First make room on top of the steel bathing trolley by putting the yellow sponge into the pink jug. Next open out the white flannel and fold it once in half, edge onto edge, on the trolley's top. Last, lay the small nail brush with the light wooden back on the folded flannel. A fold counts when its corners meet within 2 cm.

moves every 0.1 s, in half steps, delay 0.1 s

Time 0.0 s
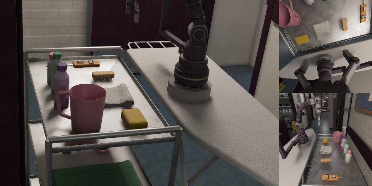C525 R501618664500600500469500595092e548581666

hold
R501506494497508497500
R503518487496518493500
R502536475493536485500
R505554462489554478500
R504566452487568472500
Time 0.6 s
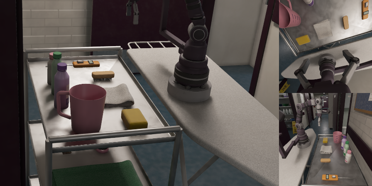C525 R501620663503600498476502597092e547581666

R506574445484576469500
R507576442486580467500
R507578442485580466500
R507578442485582466500
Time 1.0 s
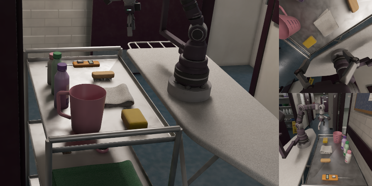C525 R502631655515598487514510598092e541584668

R505578441483582467500
R505576441483582467500
R505574441482582469500
R506580438483580470500
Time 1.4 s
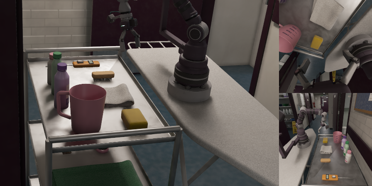C525 R503644646524593471556511582092e533590676

R507590437483580470500
R507600437485572473500
R508608441488560476500
R509608448492542484500
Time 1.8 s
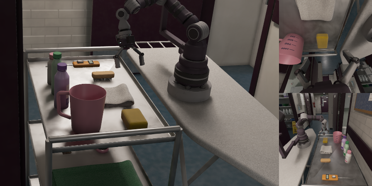C525 R503655638523587456583506555092e527602685

R509606458494526490500
R510594468
R508576478
R507552486
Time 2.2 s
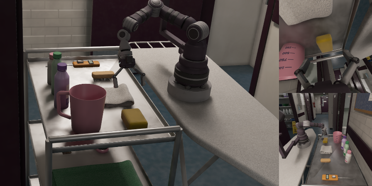C525 R504671631520582447594500535092e522614687

R504534492
hold
hold
R502504499
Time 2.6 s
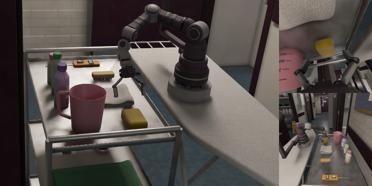C525 R505680628519582446594500533092e520618686

hold
hold
hold
R504512492500500500496
R506526485500502500492
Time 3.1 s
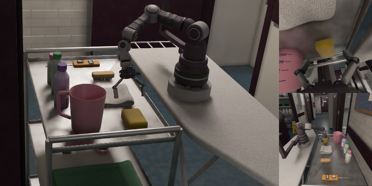C525 R505681628519582446594500533092e520619685

R509540474
R511548467500504500494
R512552464
R513552466
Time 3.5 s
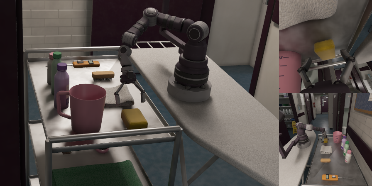C525 R507685625519582446595500533082e519622683

R511548470
R509542474
R506528482
R502516490500500500497
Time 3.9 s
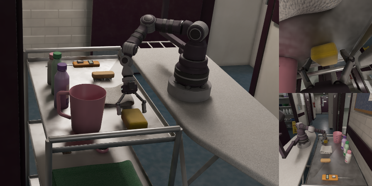C525 R508693620519582446595500532082e517628679

R502506496
R502502499500500500466
hold
hold
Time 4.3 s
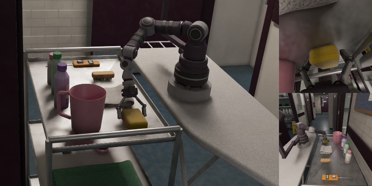C525 R509695619519582446595500532078e517629678

hold
hold
hold
hold
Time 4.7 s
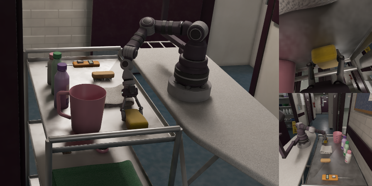C525 R509695619519582446595500532050e517629678

hold
R500500500500500500497
hold
hold
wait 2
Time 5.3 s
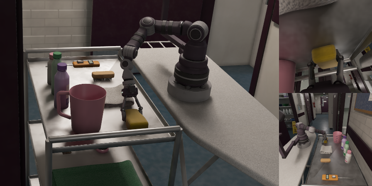C525 R509695619519582446595500532049e517629678

hold
R500484500
R500464500
R499432498
R499404498
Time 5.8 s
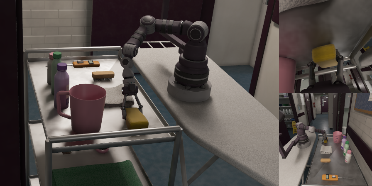C525 R509692619519582446595500532048e517628678

R499384498502496506500
R499372498503490513500e516418510
R493376498510476528500
R489384496515462542500
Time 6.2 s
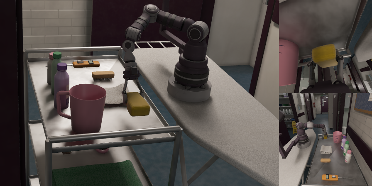C525 R508677619517583446594502533048e518617680

R485402494518452556500
R484420493520446564500
R482432491521442566500
R481438490522442567500
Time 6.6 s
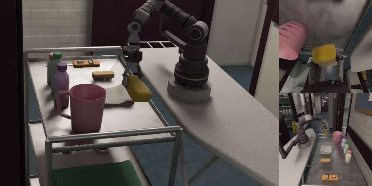C525 R506660618503591458579523556048e522603677

R480440491521442569500
R480442491521442569500
R480442491522442570500
R478442490524442569500
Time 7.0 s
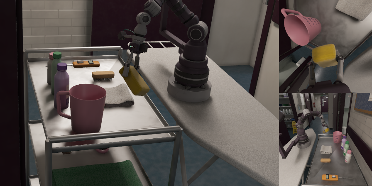C525 R503651617482592466547538580048e529593672

R473446489524442569500
R463450484522442567500
R450460477521442569500e516490484
R435468469521442569500e497502481
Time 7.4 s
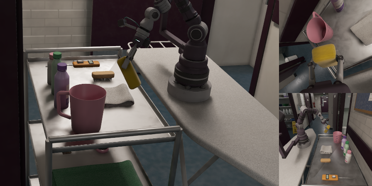C525 R498643615459586468506537593048e536587668

R418482461521444569500
R406492456521446566500
R398500453520450561500
R396504454517452558500
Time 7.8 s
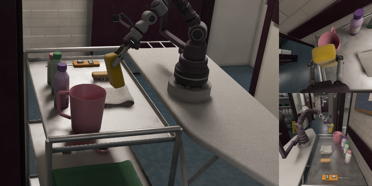C525 R486640609442572462467522592048e534588665

R413506461515462550500
R433506473511470538500
R456506482508482525500
R473504489
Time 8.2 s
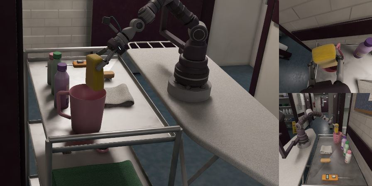C525 R473640603434560455446504584048e528594661

R486502493502496506500
hold
hold
hold
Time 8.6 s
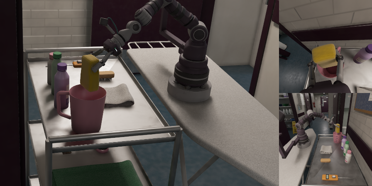C525 R471641602433558453443500582048e526596660

hold
R500516500
R500534500
R500556500
R501568502
R501574502
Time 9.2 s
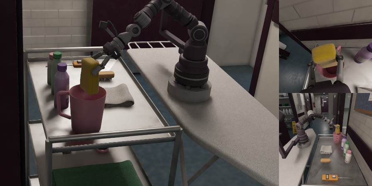C525 R471644602433558454443500582048e525598660

R501578502
R500578500e473548496
R500576500
R500570500
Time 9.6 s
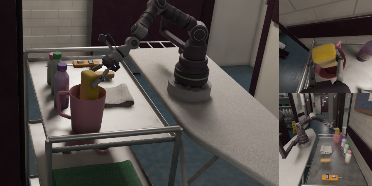C525 R471656602433558453443500582048e522604659

R500558500500500500521
R501540502
hold
hold
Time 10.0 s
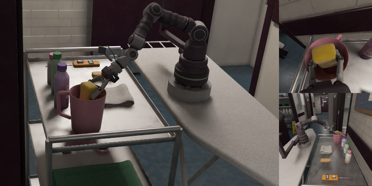C525 R471665602433558453443500582048e519610658

hold
hold
hold
hold
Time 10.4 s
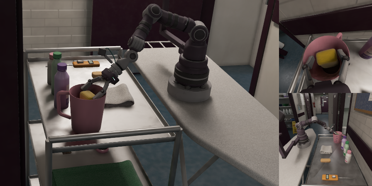C525 R471667602433558453443500582069e519611658

hold
hold
hold
hold
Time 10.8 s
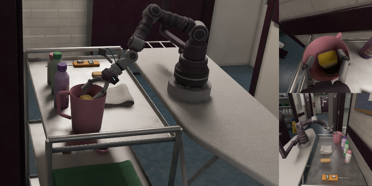C525 R471667602433558453443500582069e519611658

R505486503
R513468510
R527440519500498500500
R537420535504494499495
R545416557516480494500
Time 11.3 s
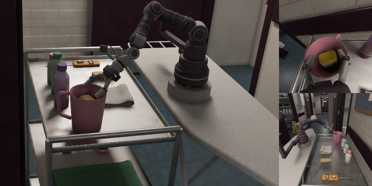C525 R473663603433558453443500582069e520607659

R547426578529464491490
R543456592544450487500
R535484598552440485494
R530504598556434482500
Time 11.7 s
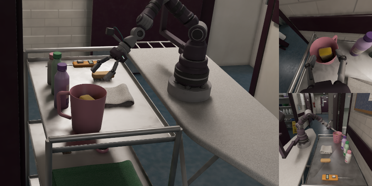C525 R479651613442565451432494573059e528594669

R524512600556430482492
R524516600557430481500
R522518601557430481492
R521518600557430481500
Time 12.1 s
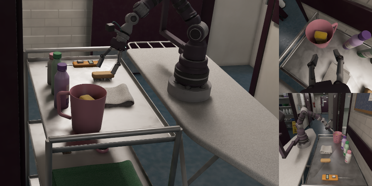C525 R483652628465583457411484542048e533590674

R521520600556430479493
R518528600556430479500
R517540598556432479495
R509564586550440482500
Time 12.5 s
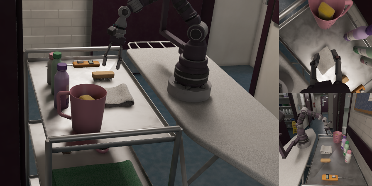C525 R486655643486596475401487503037e532590672

R502584571542450485500
R496600548529464491500
R490602529519478495500
R490586513
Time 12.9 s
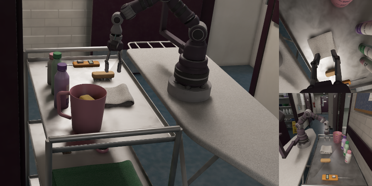C525 R487666655499600496404498473034e527595667

R491566505
R494542502
R496526501
hold
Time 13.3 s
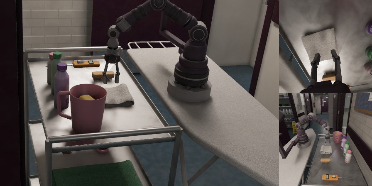C525 R486678656500600500405500469034e522602666

hold
R499502498
hold
hold
hold
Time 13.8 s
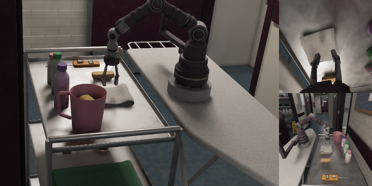C525 R486680656500600500405500469034e521603665

R500516500
R500534500e488524507
R501552502
R501560502
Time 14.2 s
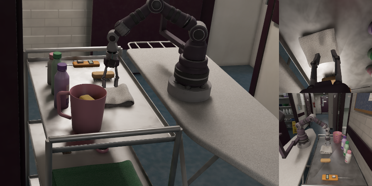C525 R485682656500600500405500469034e521604666

R500556500
R500546500
R500530503500506500500
R498516507500514500500
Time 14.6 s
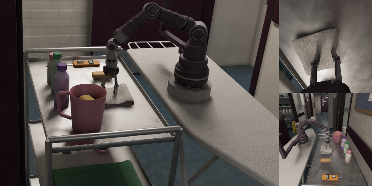C525 R486691656500600500405500469034e518610666

R496508511500526500500
R494504515500534500500
R494502518500540500500
R495502519500544500500
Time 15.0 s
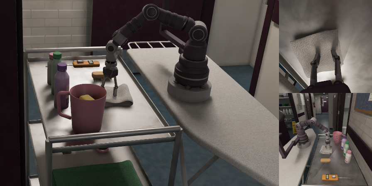C525 R485692658500600500402500481034e518612667

R497502521500546500500
R497502521500546500500
R498500523500546500500
R500500521500546500500
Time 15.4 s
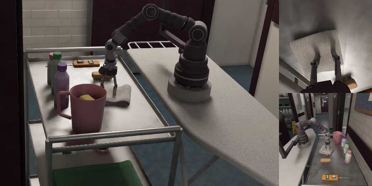C525 R484692661500600500400500505034e517612669

R500502521500546500500
R501502520500546500500
R501502520500546500500
R502502522502546499500
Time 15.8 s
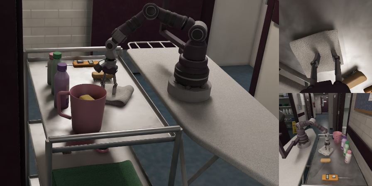C525 R484692664500600499404500528034e518613671

R504502523502546499500
R505502522502546499500
R507502520500546500500
R507500520500546500500
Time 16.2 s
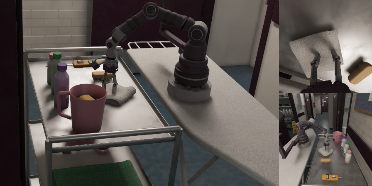C525 R485692667500600500414500550034e518613674

R508500522501546502500
R511500522500546500500
R512502521500546500500
R512502521500546500500
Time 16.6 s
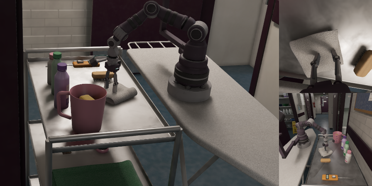C525 R486692670500600500428500570034e519612677

R515502521500546500500
R515502521500546500500e507500528
R516502523502546499500e509500529
R519500523502546499500
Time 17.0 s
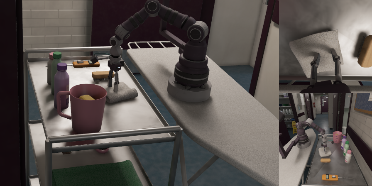C525 R488692673500600499447500585034e520611680

R521500522502546499500
R522500520500544500500
R521502519500538500500
R517500514500530500500
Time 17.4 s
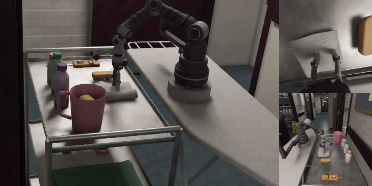C525 R491692677500600500468500595034e521611684

R510486512500520500500
R502472509499512498500
R485464513493506498500
R464464520486502496500
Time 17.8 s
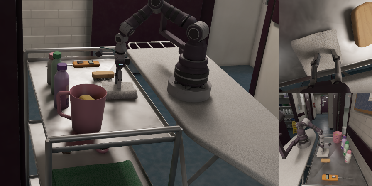C525 R493690679500600499479501598034e523609687

R448470528478500495500
R440476532475500495500
R446482529475500495500
R457486523480498498500
